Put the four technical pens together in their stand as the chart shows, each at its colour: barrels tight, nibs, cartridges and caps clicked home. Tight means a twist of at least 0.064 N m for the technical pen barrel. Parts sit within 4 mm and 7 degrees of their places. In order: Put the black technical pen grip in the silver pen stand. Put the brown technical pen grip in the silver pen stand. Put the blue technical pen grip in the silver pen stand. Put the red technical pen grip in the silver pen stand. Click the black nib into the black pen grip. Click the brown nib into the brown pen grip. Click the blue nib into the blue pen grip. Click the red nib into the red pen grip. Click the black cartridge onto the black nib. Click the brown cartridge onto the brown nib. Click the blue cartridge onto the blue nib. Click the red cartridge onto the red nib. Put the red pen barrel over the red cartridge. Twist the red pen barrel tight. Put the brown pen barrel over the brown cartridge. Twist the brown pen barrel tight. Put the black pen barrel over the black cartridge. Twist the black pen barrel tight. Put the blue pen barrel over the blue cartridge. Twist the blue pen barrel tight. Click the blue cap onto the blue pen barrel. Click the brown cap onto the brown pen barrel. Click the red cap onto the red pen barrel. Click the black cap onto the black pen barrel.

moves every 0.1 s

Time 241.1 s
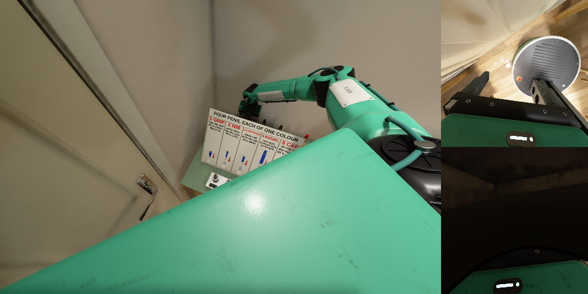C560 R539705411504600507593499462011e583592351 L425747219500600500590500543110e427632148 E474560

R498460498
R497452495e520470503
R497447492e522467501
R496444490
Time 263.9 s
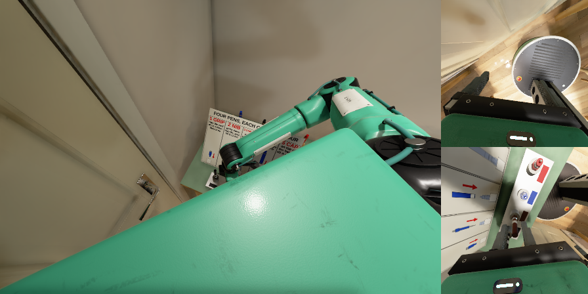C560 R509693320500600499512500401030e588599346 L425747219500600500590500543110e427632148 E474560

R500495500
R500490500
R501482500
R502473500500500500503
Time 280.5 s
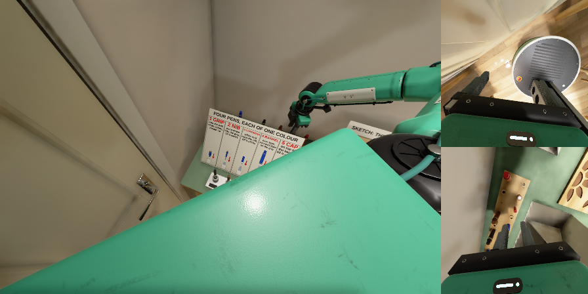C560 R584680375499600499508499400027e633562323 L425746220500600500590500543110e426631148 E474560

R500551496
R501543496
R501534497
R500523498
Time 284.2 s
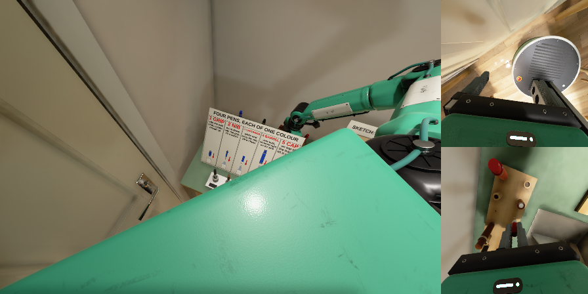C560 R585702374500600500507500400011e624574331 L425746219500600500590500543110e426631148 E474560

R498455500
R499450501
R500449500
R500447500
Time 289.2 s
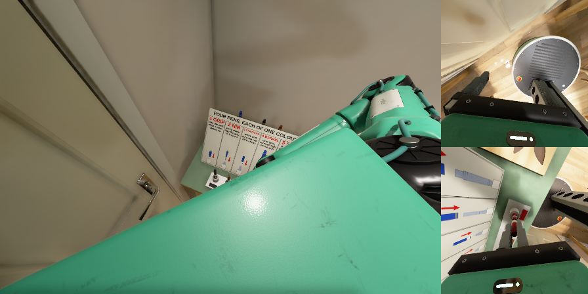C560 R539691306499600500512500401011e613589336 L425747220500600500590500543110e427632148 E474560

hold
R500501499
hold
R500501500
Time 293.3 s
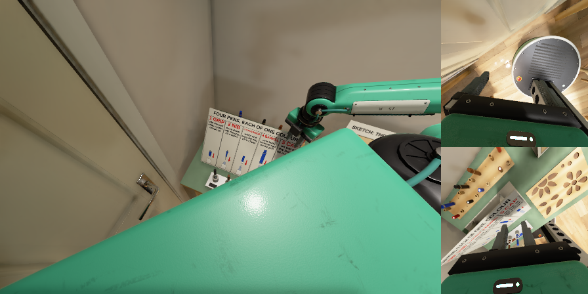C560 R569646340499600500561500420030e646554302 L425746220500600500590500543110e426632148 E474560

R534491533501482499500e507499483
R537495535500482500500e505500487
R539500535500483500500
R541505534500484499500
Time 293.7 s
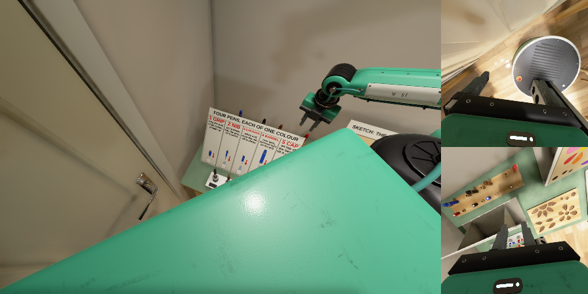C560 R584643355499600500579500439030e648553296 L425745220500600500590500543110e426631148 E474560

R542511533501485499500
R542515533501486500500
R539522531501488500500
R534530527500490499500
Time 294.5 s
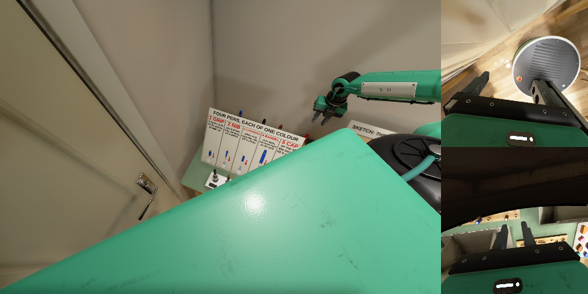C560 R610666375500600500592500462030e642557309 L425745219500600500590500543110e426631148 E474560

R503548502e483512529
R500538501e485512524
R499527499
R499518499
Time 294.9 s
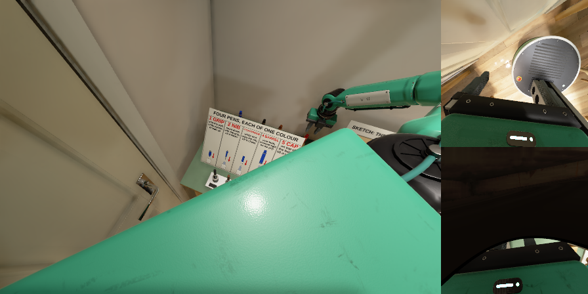C560 R611687377500600500592500462030e636562319 L425746219500600500590500543110e426631148 E474560

R500510498500500500500
R499506498
R500503498
hold
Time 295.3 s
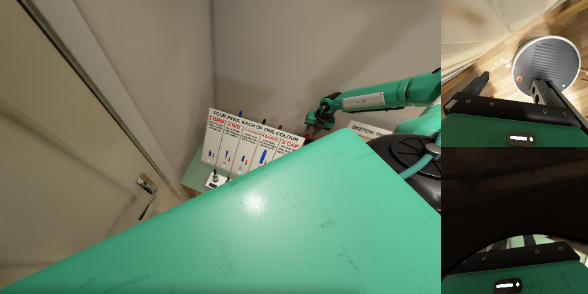C560 R612690377500600500592500462030e634564322 L425746219500600500590500543110e426631148 E474560

hold
R499498499
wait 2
R499505499
R498511500
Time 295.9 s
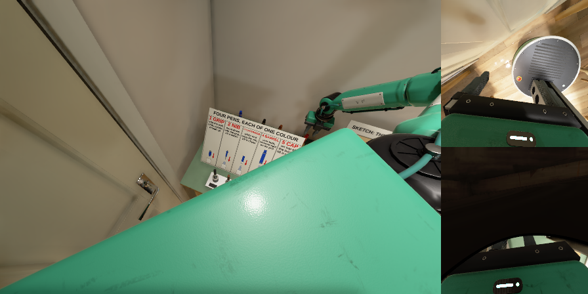C560 R611691377500600500592500462030e634564322 L425746220500600500590500543110e426631148 E474560

R498517500
R499520500
R499520499
R500518498
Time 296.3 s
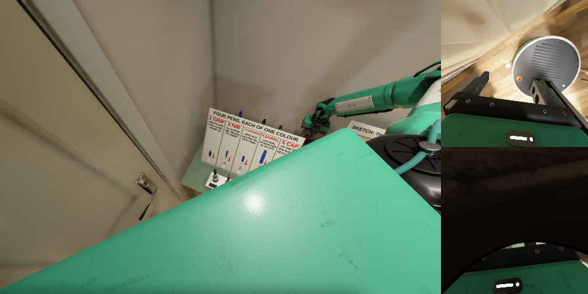C560 R611700377500600500592500462030e630569326 L425746219500600500590500543110e426631148 E474560

R500514499
R499511499
R500507499
R500504499
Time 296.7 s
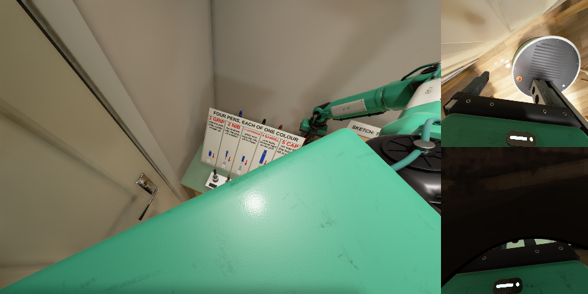C560 R611705377500600500592500462030e627572329 L425746219500600500590500543110e426631148 E474560

hold
hold
hold
R499499499500500500470
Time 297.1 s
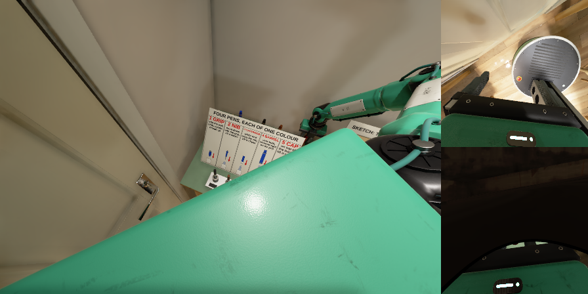C560 R611706377500600500592500462030e627573329 L425746219500600500590500543110e426631148 E474560

hold
hold
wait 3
R499495498
R499490498
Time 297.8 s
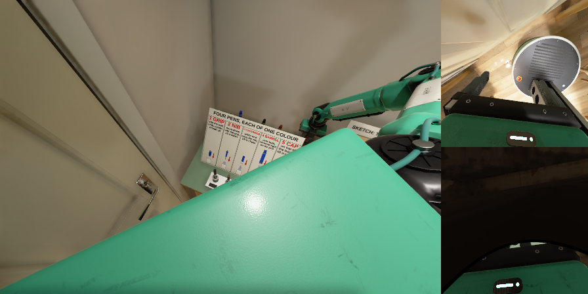C560 R611705377500600500592500462018e627572329 L425746219500600500590500543110e426631148 E474560

R500483499
R500477499
R500469499
R498462499
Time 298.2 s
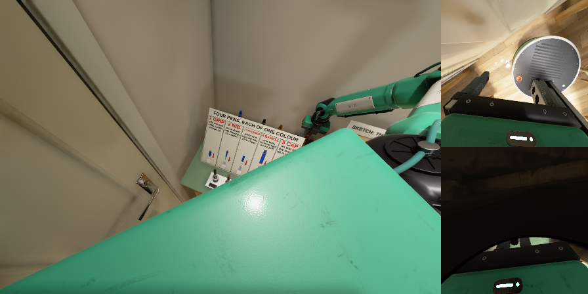C560 R611697377500600500592500462018e631567325 L425746219500600500590500543110e426631148 E474560

R498454498
R497449496
R495447496
R493447496
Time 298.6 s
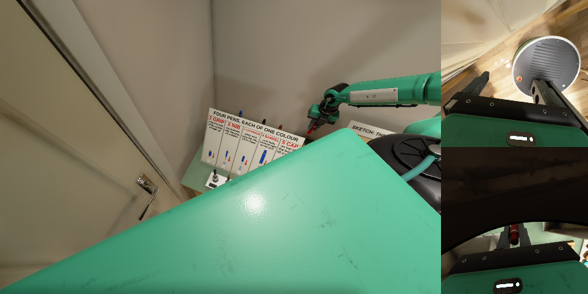C560 R610676377500600501592500462018e639559314 L425746219500600500590500543110e426631148 E474560

R492447495
R492446493
R490448490499501500500
R487451486499503500500e511495476
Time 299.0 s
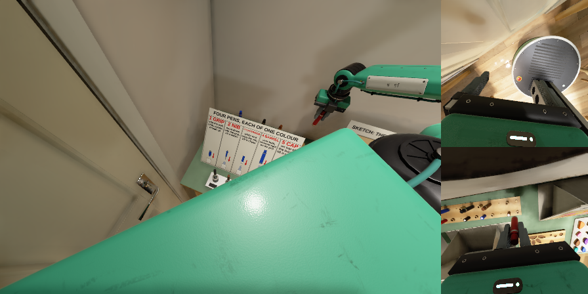C560 R606654374500600500592500461018e645554302 L425746220500600500590500543110e426631148 E474560

R480456481500505500500e510498477
R474461477500507500500e507499480
R468467472500509500500e505499485
R465475468499511500500
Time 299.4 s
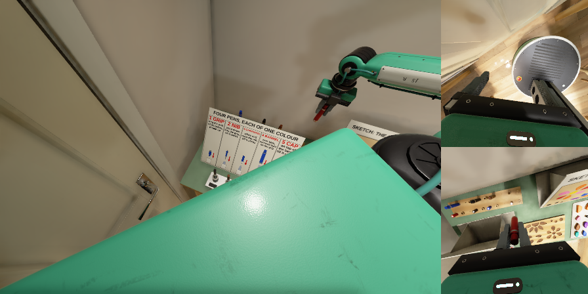C560 R597637366501600501588500453018e648553294 L425745220500600500590500543110e426631148 E474560

R462483466499513501500
R461490465499514501500
R459498464499515500500
R458505464500516500500
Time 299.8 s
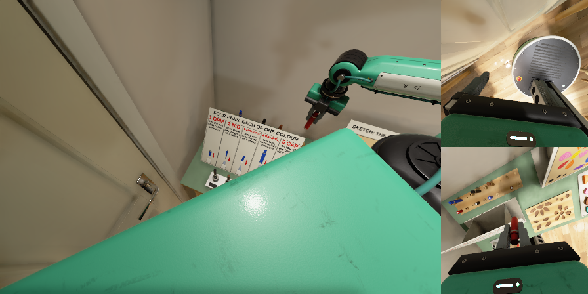C560 R581633351501600500577500436018e648552294 L425745220500600500590500543110e426631148 E474560

R459512465500517500500
R462518466500518501500
R465523468500518501500
R467526469500518501500
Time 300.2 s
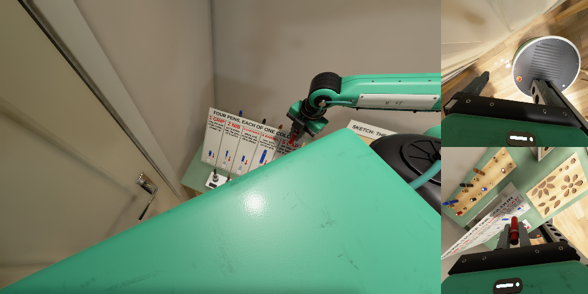C560 R567639339500600500561500421018e645554303 L425745220500600500590500543110e426631148 E474560

R468528469500518500500
R468528469500518500500e477513541
R468528467500517500500e473515543
R470528466500516501500e470520540
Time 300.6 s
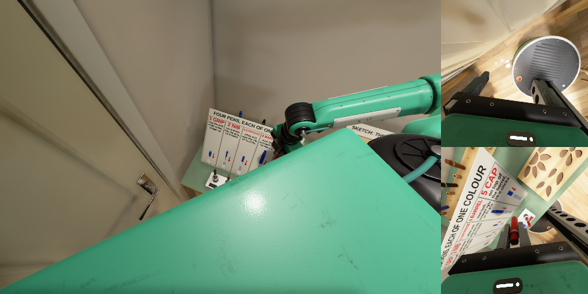C560 R551654325501600500536500407018e636561320 L425747220500600500590500543110e426632149 E474560

R473528462500516501500
R477526461500514500500
R482524468500511500500
R487522478500508500500
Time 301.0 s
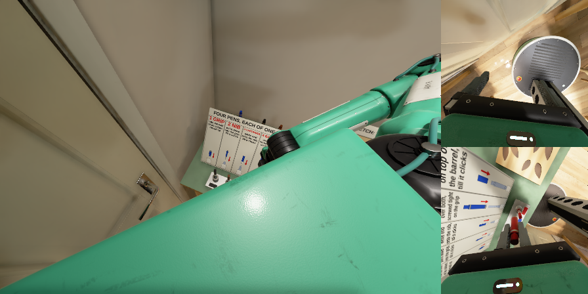C560 R542665310500600500517500401018e623572333 L425746220500600500590500543110e426631148 E474560

R492519487
R496515493500502500500
R498509496
R499505498
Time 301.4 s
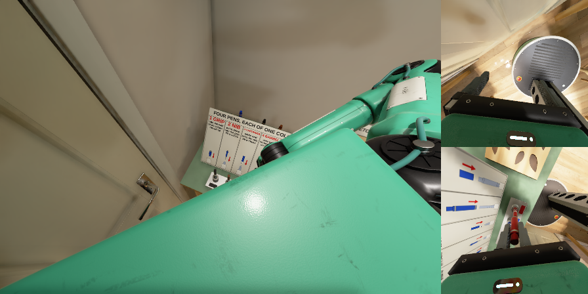C560 R539671307500600500512500401018e618578336 L425746220500600500590500543110e426631148 E474560

hold
hold
hold
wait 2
R500500498
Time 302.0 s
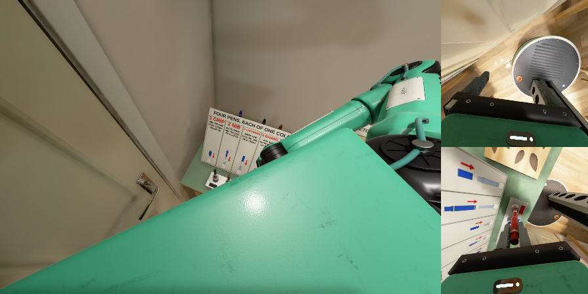C560 R539672307500600500512500401018e618579336 L425746220500600500590500543110e426631148 E474560

R500501498
R500502498
R500502498
R500502498
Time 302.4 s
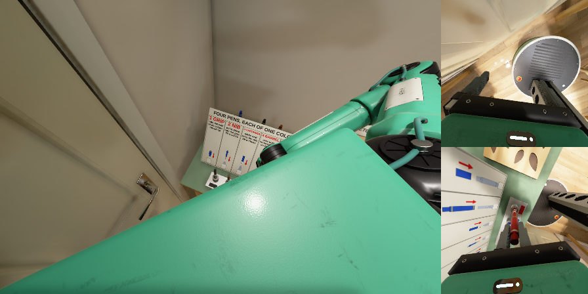C560 R539673306500600500512500401018e618579336 L425746220500600500590500543110e426631148 E474560

R500502499
R500502499
R501503499
R501503499
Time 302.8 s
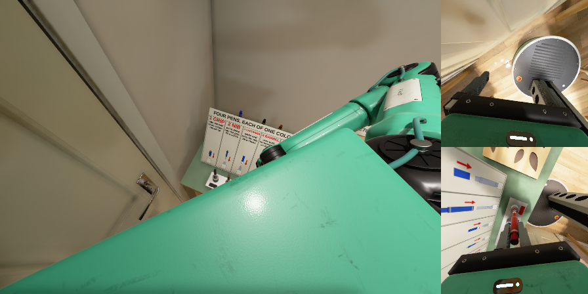C560 R539674306500600500512500401018e617580336 L425746220500600500590500543110e426631148 E474560

R500504500
R500504500
R500505499
R500505498
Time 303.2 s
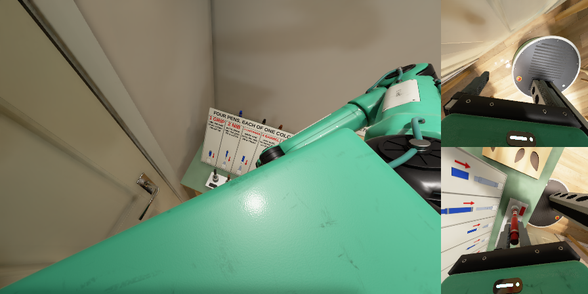C560 R539677307500600500512500401018e617581336 L425746220500600500590500543110e426631148 E474560

R499505498
R499505499
R500505499e497500503
R500505499
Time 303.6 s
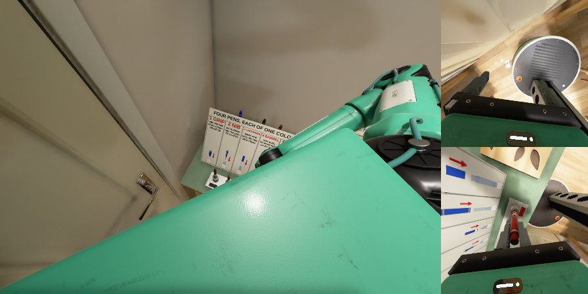C560 R539679306500600500512500401018e616582337 L425746220500600500590500543110e426631148 E474560

R500505499
R500505498
R500505498
R500505499
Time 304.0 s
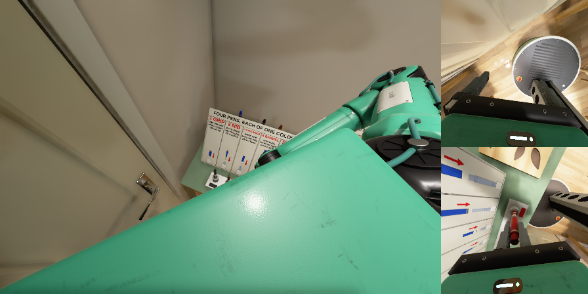C560 R539682306500600500512500401018e615583337 L425746220500600500590500543110e426631148 E474560

R500505499
R500505498
R500505498
R500506499
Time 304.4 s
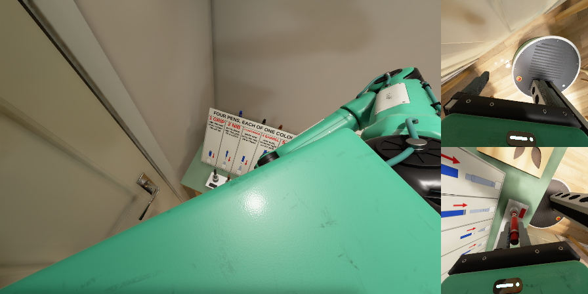C560 R539684306500600500512500401018e614585337 L425746220500600500590500543110e426631148 E474560

R500506500
R500505500
R500505499
R500505499
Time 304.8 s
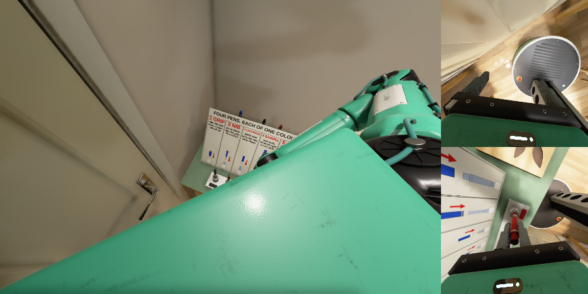C560 R539686306500600500512500401018e613586337 L425746220500600500590500543110e426631148 E474560

R500505499
R500505499
R500504499
R500503499
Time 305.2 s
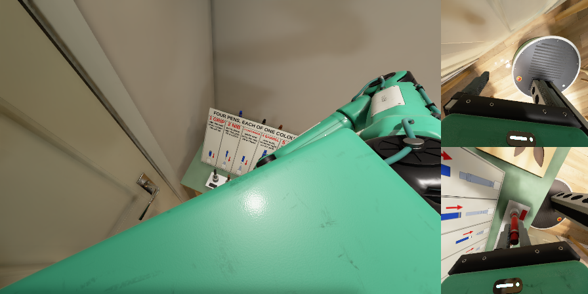C560 R539689306500600500512500401018e613587337 L425746220500600500590500543110e426631148 E474560

R500502499
hold
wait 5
R500500500
R499500500
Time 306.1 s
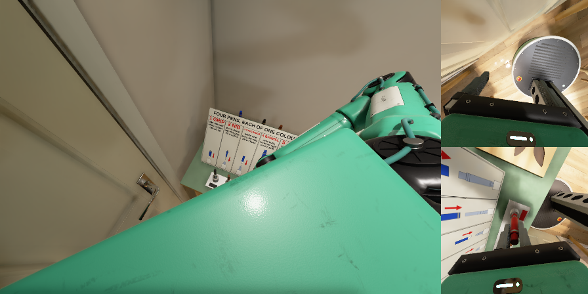C560 R539690307500600500512500401018e612588337 L425746220500600500590500543110e426631148 E474560

hold
R500500499
hold
R500501499
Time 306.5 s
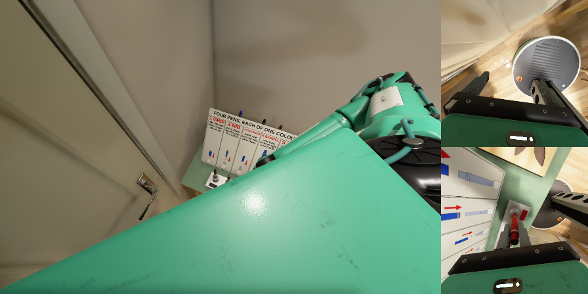C560 R539690307500600500512500401018e612588337 L425746220500600500590500543110e427631148 E474560

R500501499
R500501499
R500499499
hold
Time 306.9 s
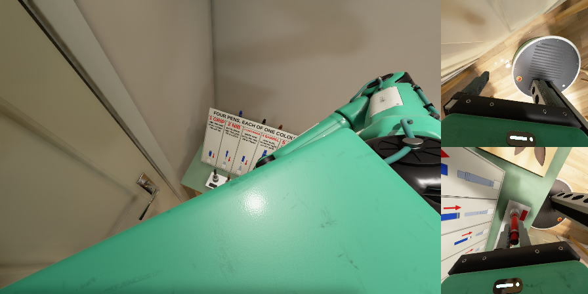C560 R539690307500600500512500401018e612588337 L425746220500600500590500543110e427631148 E474560

hold
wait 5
R501498498
hold
hold
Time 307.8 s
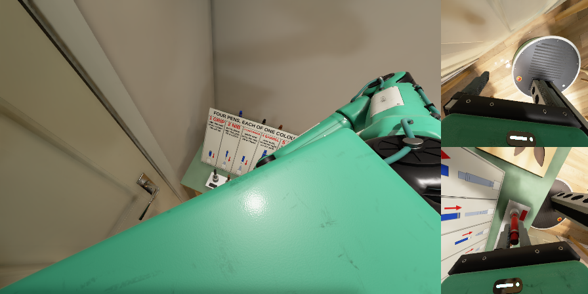C560 R539690306500600500512500401018e612588337 L425746220500600500590500543110e426631148 E474560

R500500499
R500501499
R500501499
R500501499
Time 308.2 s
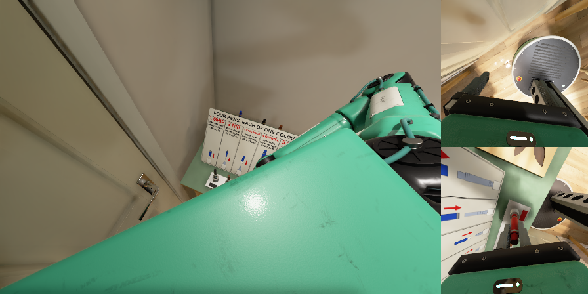C560 R539690306500600500512500401018e612588337 L425746220500600500590500543110e427631148 E474560

R500499499
hold
hold
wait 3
R500500499500502500500
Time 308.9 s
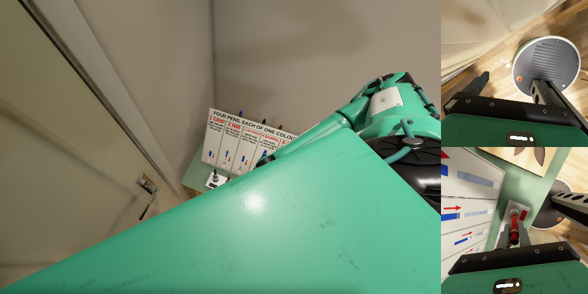C560 R539690306500600500512500401018e612588337 L425746220500600500590500543110e426631148 E474560

R500500499500509500500
R500500499500516500500
R500500499500519500500
R500500500500519500500
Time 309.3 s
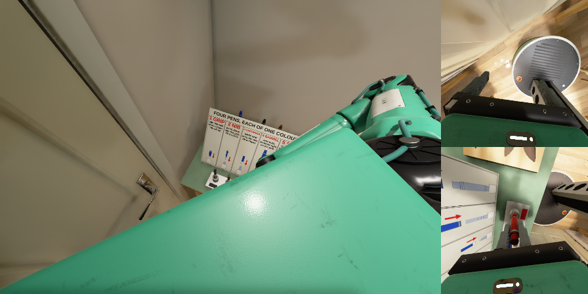C560 R539690307500600500493500400018e614589336 L425746220500600500590500543110e426631148 E474560

R500500499500519500500
R500500499500519500500
R500500499500519500500
R500500499500519500500
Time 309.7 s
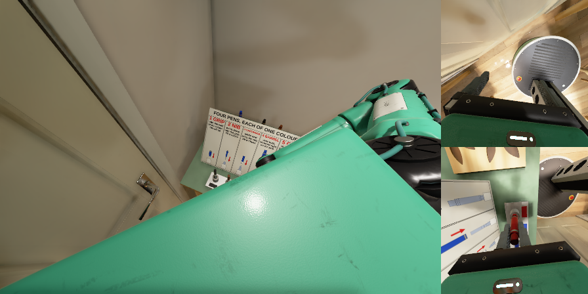C560 R539691307500600499469500405018e615591334 L425746220500600500590500543110e426631148 E474560

R500500499501519500500
R500500499501519500500
R500500498500519500500
R500500498500519500500
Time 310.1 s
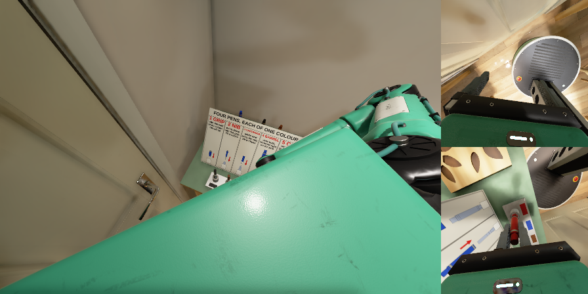C560 R539691307500600500444500417018e617592331 L425746220500600500590500543110e426631148 E474560

R500500499500519500500
R499500499500519500500
R499501499500518500500
R499501500501518500500
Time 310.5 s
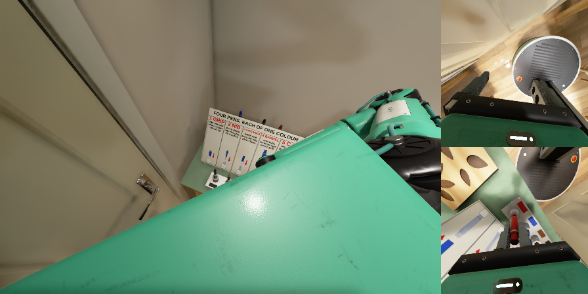C560 R539691306500600499421500438018e618594329 L425746220500600500590500543110e426631148 E474560

R500500500501519500500
R500500500500519501500
R500500500501519501500
R500500500501519500500
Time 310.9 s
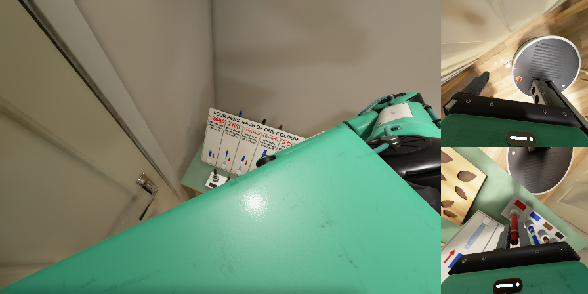C560 R539692306500600499407499462018e619595327 L425746220500600500590500543110e426631148 E474560

R501500500501519500500
R501500500500519500500
R500501500501519500500
R500500499501516499500
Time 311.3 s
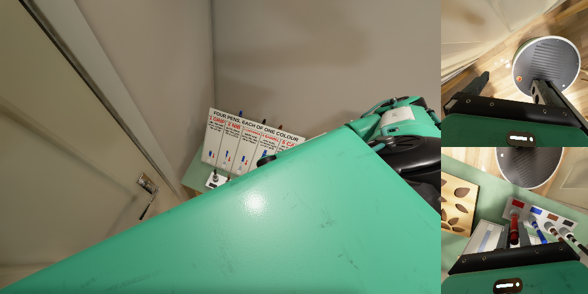C560 R539692306499600499401499490018e621596325 L425746220500600500590500543110e427631148 E474560

R500500500501509499500
R500500500500503500500
hold
hold
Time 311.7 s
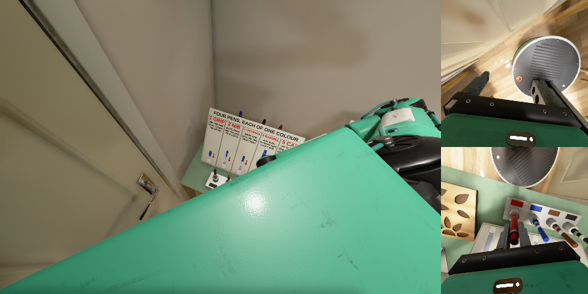C560 R539692306500600499400500498018e621597324 L425746220500600500590500543110e427631148 E474560

hold
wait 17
R500501499501502500500
R500501499501508500500
R500501500500513500500
